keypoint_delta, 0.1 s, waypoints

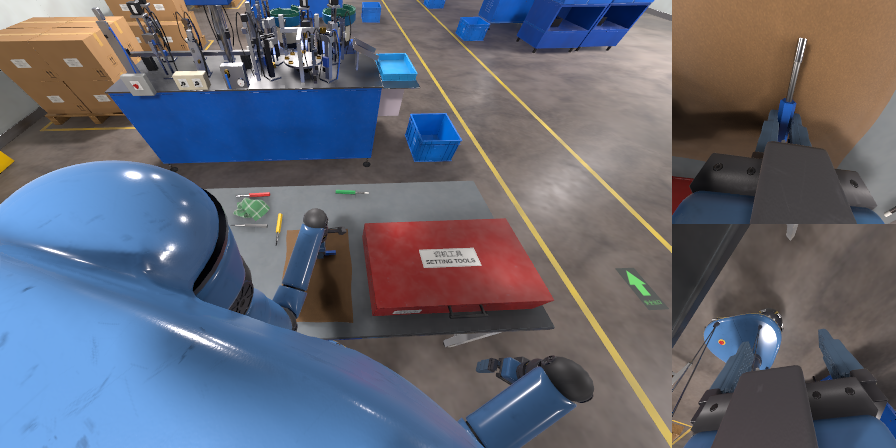R 465 773 5, 0 100 0, 85 0 -53, 94. L -64 797 418, 0 100 0, -5 0 100, 19. Base. Head 32 55. Camera 1610, 0 82 57, 100 0 0

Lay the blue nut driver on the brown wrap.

R500500500 L500500500499500515500500485 B500500500 E498500
